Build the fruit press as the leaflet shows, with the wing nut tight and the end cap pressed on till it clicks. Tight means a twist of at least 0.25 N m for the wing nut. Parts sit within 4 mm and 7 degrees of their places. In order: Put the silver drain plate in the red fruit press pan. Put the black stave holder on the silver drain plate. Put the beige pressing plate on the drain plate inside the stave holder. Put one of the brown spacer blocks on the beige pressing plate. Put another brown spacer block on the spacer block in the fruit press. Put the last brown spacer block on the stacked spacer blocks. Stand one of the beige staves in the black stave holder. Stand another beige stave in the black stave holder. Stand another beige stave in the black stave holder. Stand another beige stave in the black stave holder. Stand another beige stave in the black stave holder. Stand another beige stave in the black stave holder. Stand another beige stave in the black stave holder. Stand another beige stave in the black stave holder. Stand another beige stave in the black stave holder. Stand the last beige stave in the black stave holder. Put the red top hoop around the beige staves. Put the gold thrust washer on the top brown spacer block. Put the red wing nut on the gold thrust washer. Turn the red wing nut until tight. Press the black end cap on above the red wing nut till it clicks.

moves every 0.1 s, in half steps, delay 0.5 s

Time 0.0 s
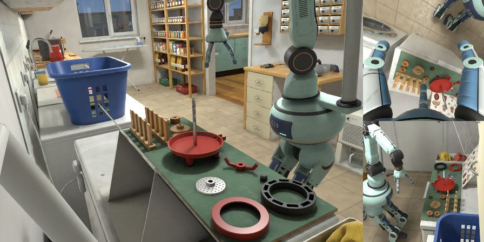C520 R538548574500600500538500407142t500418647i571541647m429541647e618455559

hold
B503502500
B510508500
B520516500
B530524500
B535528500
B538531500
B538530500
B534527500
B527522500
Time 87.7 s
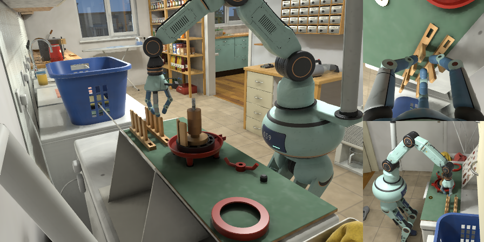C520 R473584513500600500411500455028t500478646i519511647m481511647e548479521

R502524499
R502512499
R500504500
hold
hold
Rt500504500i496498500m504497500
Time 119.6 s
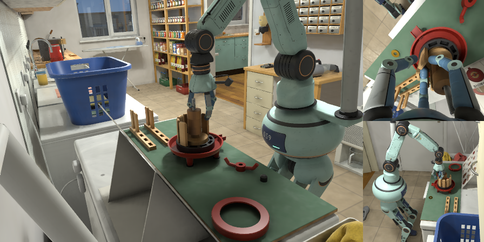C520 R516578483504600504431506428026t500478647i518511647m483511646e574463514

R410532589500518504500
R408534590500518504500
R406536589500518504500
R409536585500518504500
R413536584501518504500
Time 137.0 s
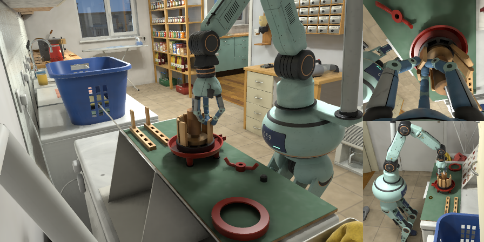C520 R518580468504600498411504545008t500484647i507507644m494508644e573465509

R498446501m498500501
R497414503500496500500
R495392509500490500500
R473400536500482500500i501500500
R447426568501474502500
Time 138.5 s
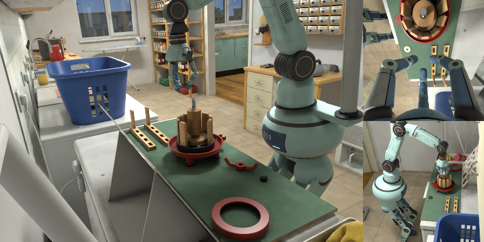C520 R495557498503600499400503509028t500478647i519511646m481511647e572464519

R420536598501470504500
R426546591501472502500
R444564571501480502500
R466578545501488502500
R484572524
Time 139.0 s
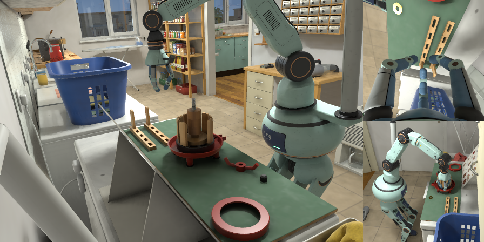C520 R472563526502600499403501476028t500478647i519511646m481511647e554473527

R492554507501498502500
R497530499
hold
hold
hold
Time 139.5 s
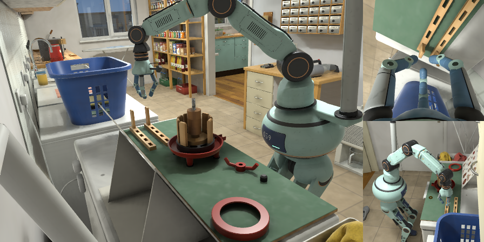C520 R456575546501600499410501456028t500478647i519511646m481511647e538489536

hold
R500516500
R501532502
R499532503
R500524500501500502500
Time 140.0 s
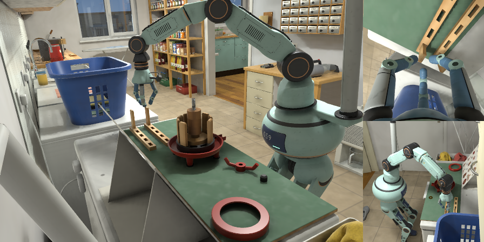C520 R455584548500600500411500455028t500478647i519511646m481511647e536492537

R500512500
R502504499
hold
hold
Rt500505500i497498500m505498500
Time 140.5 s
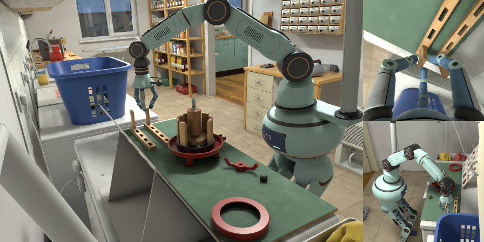C520 R455590548500600500411500455028t500478647i519511646m481511647e534494537

hold
Rt500505500i496498500m505497500
Rt500505500i496498500m505497500
Rt500505500i496498500m505497500
Rt500501500i496498500m505497500
Rt500505497i495496497m506496496
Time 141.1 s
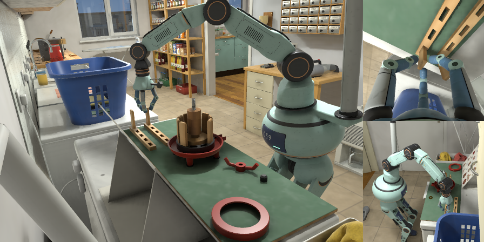C520 R455591548500600500411500455024t500480647i518510646m483510647e534494537

Rt500514492i484490490m516489488
Rt500523486i477485482m524484480
Rt500525485i479485483m522483481
R500496500i483485486m519483484
R500470500m518483484
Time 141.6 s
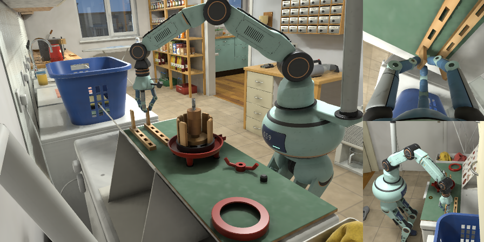C520 R455591548500600500411500455014t500484647i513509647m489507648e534494537

R499438498m517482484
R500404500500506500500i480486484
R501384497499514498500
R506376483499524498500
R514386460500534500500m516481484
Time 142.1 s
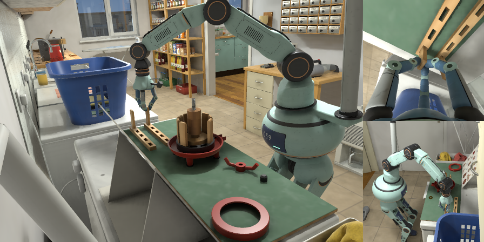C520 R455590548500600500411500455004t500486646i506506643m496506643e534494537

R525416426500542500500
R534450394500548500500
R542482383499548498500m515480484
R547494378499548498500
R546500377499550498500
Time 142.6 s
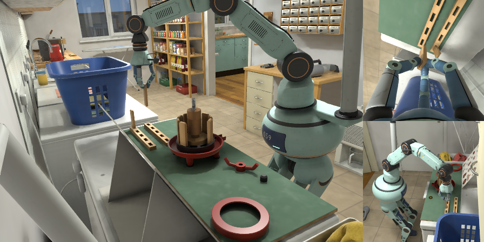C520 R456562545500600500406500467004t500486646i506506643m495506644e540486536

R543500374500550500500
R541498374498548501500t501524485i481486484m514479485
R544498371497550499500
R544502377497548499500
R545504379498548501500
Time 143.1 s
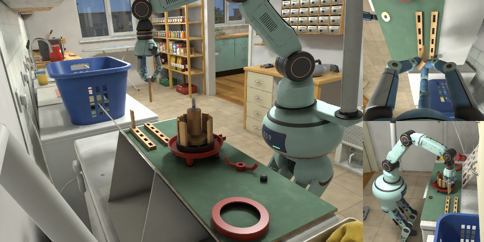C520 R467552516500600501401500512004t500486646i506506643m495506644e551476524

R558502385498550501500t501525485m514479485
R576500397499548498500t501525485
R598500427499546498500t501525484m513478485
R614504455498544501500t501525484
R611528482498534501500t501525484
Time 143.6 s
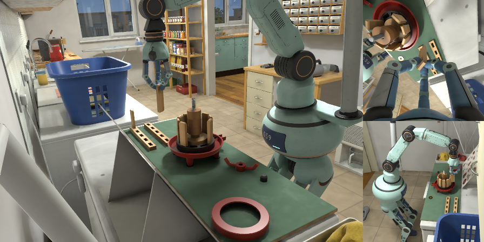C520 R478553481500600501416499555004t500486646i505506643m494505644e558473512

R598558498499524498500t502525484
R556580506499514498500t502525484i483487485m513478486
R516584507t502525484m513479486
R498568505t502525484
R495546504t502526484i487486487m515480485
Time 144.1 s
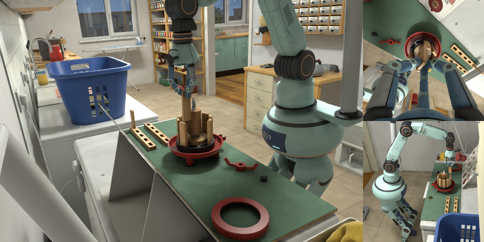C520 R503554460499600501447499585004t500486646i504506642m494505644e570467507

R497524503t502526484i487486488
Rt502526484i489486489
Rt502526484
Rt502526484i488486488
Rt502526484m517482485
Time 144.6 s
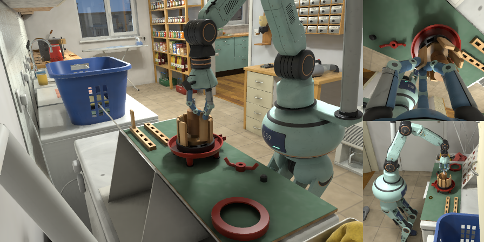C520 R513573461500600501454499589005t500486646i500507640m491503645e573466507

Rt502526484
Rt502526484
Rt502526484
Rt502526484
Rt502526483
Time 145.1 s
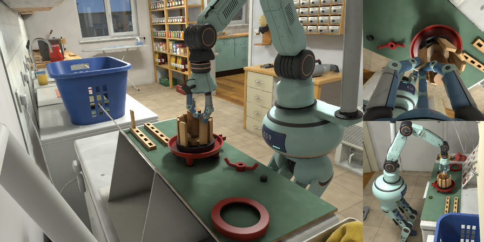C520 R513575462500600500454500589005t500486646i499507640m490503645e572467506

R500500500500498500500t502526483
R500500500499486498500t502526483
R497502499499472496500t502526483
R495502498498464494500t502526483
R495502498498464494500t502526483
R497502499498466494500t502526483
R497500499496468495500t502526483
R497504499497480499500t502526483
R500510500500492500500t502526483
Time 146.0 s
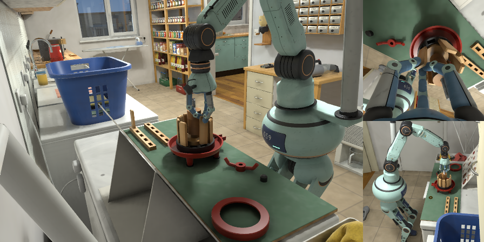C520 R513575462501600500448500585005t500486646i499507640m490503645e571467506

R500512500t502526483m517483486
R499512498t502526483
R500512500t502526483
R498512501t502526483
R498512501t502526483
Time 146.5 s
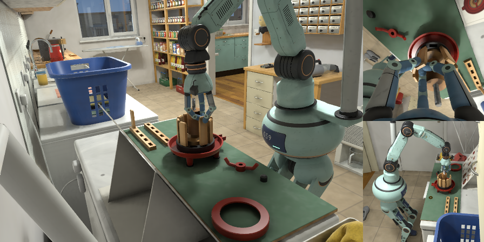C520 R512576461505600498423505564005t500486646i499507640m490503645e569468506

R498512501t502527483
R498508501t502527483
Rt502527483
Rt502527483m518484486
Rt502527483
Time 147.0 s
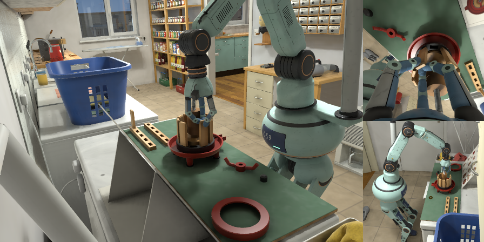C520 R512579461505600499423505563005t500486646i499507640m490502645e568469504

Rt502527483
Rt501516492i493492494m510491493
R498502501t500501499i499499499m501499499
Rt500498500i502501500m498501500
Rt500496500i504502501m497502500
Rt500494499i509503502m493506500
Rt500494500i514504505m493508501
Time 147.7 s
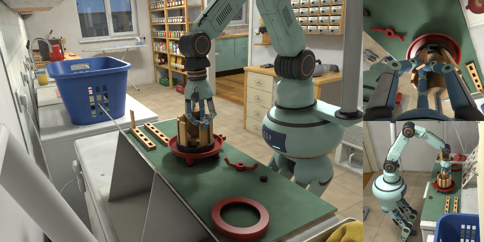C520 R512580461505600499423505563005t500486646i499507640m490503645e567470504

Ri515502505m493510501
Rt500500501i511501504m495509501
R498486501t500501500i507500502m497508500
R498456501m500508500
R499420503500506500500m502506500
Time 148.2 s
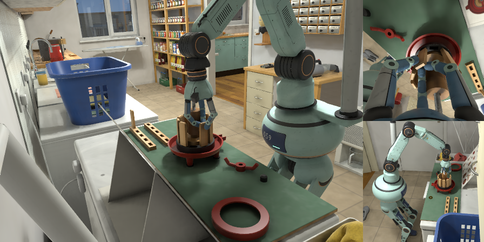C520 R512581461505600499423505563016t500479646i504509641m484504645e567470504

R496390506500516500500m504505500
R482388524500530500500i501500501m504502500
R453412555502548499500m502496500
R427452582502560499500
R414490598503568501500m501496500
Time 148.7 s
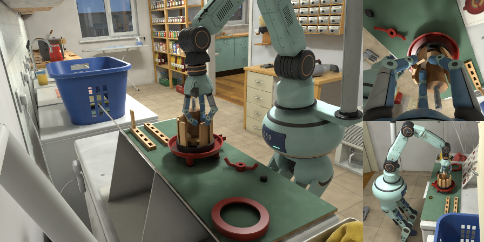C520 R512575461505600499423505564031t500478647i518511646m476513646e569469505

R412516603503572501500m501498500
R415522600503570501500
R411522602503572503500
R410524600503572503500
R410528600503570503500
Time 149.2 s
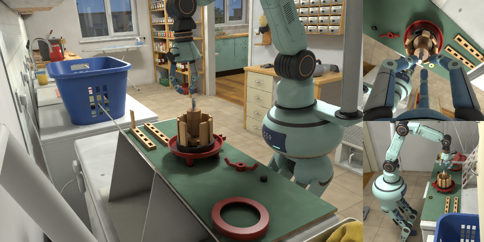C520 R500553475504600497455504589029t500478646i519511647m480513646e573464513

R411528602503570501500
R410526600503572501500
R408528599504572500500
R410532593504568500500
R410540593503564501500
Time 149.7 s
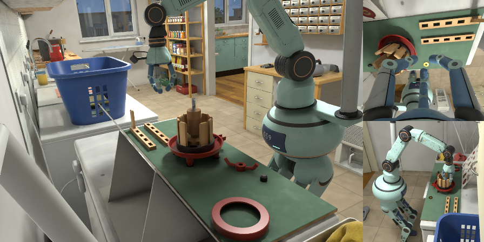C520 R476559502501600497521503598028t500478646i519511647m481511646e559471519

R426552579503548501500
R449572556503532501500
R471576531501518504500
R489562511
R499540503501502502500
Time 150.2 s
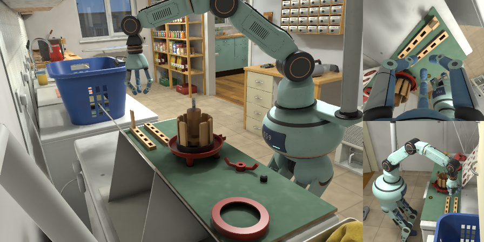C520 R451567530501600499577500564028t500478646i519511647m481511646e539488528

R500518500
hold
hold
hold
hold
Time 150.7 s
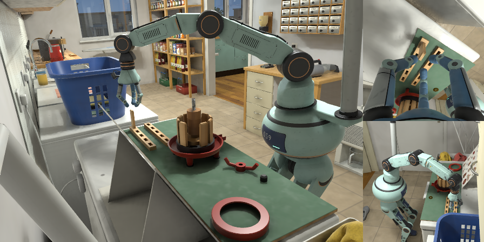C520 R442582541500600500589500546028t500478646i519511647m481511646e527505534

R497514499
R496528500
R497530499
R500526500
R502514499
hold
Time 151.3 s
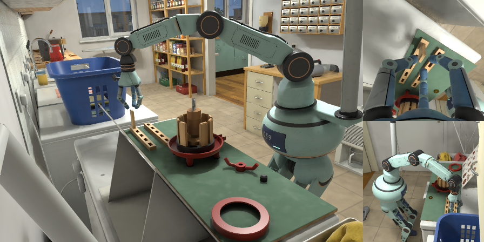C520 R441585541500600500589500545028t500478646i519511647m481511646e527506534

R500500500
hold
Rt500505500i495497500m504497500
hold
Rt500505500i495497500
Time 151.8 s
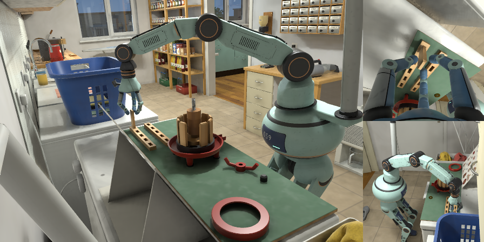C520 R441591540500600500589500545028t500478646i519511647m481511646e526508534

Rt500505500i495497499m504498500
Rt500505500i495497499m504498500
Rt500501500i495497500m504498500
Rt500505498i494496497m506496497
Rt500514492i484490489m516489489
Rt500523486i476485480m524484481
Rt500525484i478484481
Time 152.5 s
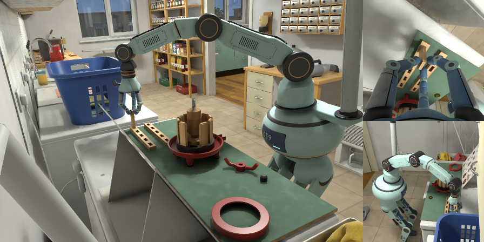C520 R441591541500600500589500545018t500483646i514508647m485509646e526508534

R502496499t500525485i481484484m518485485
R502470495t500519489i488486490m511488491
R506448483t500517491i490486492m509488493
R530452445502494499500t500518490i491486491
R555470405502484499500
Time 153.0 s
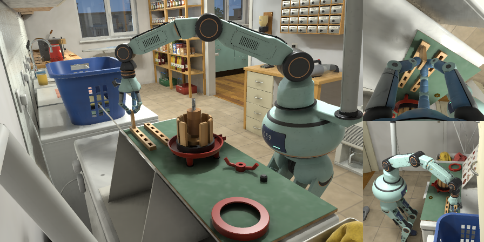C520 R441591541500600500589500545005t500486646i505506644m494506643e526508534

R563482387500474500500t500517491i486489489m514490490
R564486385499466498500t500519489i483487486m516488487
R562484385499462498500t500522488i481486484m519487485
R562482383499460498500t500524486i479484481m521485482
R565484382499460498500
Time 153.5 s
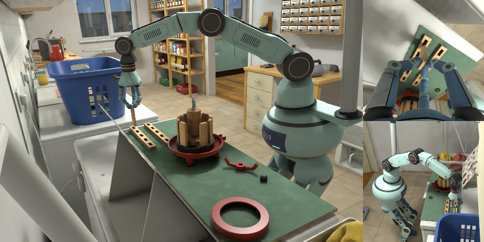C520 R444583535500600500588500547005t500486646i505506644m494506643e529501531

R565486382499460498500t500523486
R565488382499460498500
R567490379497460499500
R572486383497460499500
R577476390500460500500
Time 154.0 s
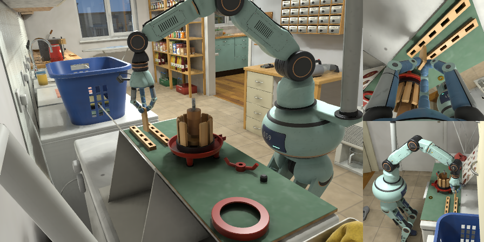C520 R462578503500600501569500572004t500486646i505506644m494506643e542486517

R586468402500464500500
R589466414499472498500
R577476444499484498500t500521488i481486484m518487485
R562490478499492498500t500523486i479484481m521485482
R539506517
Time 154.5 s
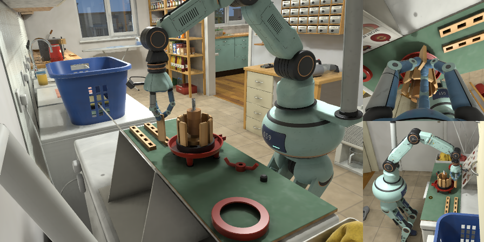C520 R480575471500600500537500593004t500486646i505506644m494506643e553479505

R516518547t500518490i485487487m515489488
R503528542t500516491i486489489m513490490
R502534521
R501524508
Rt500517491
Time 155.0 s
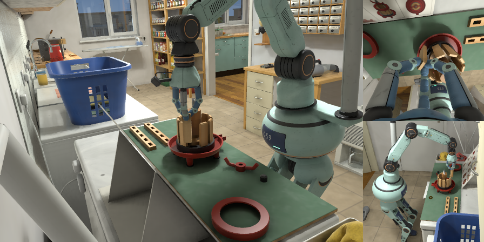C520 R502568452499600501515499599004t500486646i505506644m494506643e565472501

hold
hold
hold
hold
hold
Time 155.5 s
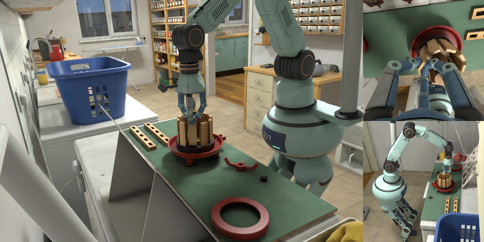C520 R504575460500600500515499599005t500486646i505506644m494506643e566470504

R499500503496500500500
R500502504492498501500
R500504506494498500500
R501506504
R500510500
R500510500
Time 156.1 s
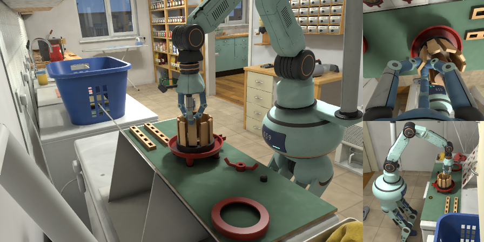C520 R504575460500600500515500599005t500486646i505506644m494506643e566470504

R501510502
R501510502
R502512499
R502512499
R500510500
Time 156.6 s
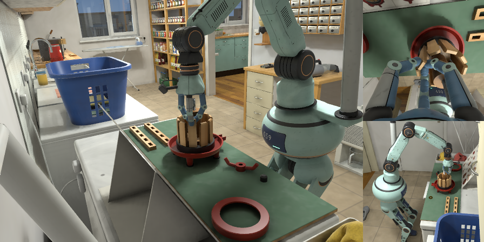C520 R504576460500600497514503599005t500486646i505506644m494506643e566470505

R500506500
R500502500
hold
hold
Rt500510496i492493495m508494495
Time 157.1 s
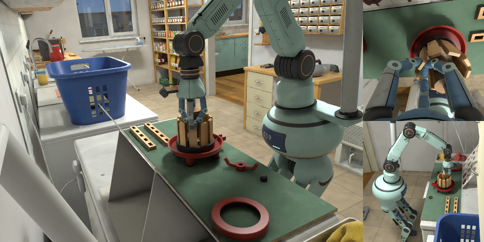C520 R505580460500600497514503599005t500486646i505506644m494506643e565471504

Rt500501500i499499500m501499500
Rt500498500i502501500m498501500
Rt500497500i503502500m497502500
Rt500494499i508504500m494503500
Rt500493499i510503501m492503501
Rt500496500i509503502m492502502
Rt500499500i506501502m494501502
R500494500i504501501
R500478500m498501501
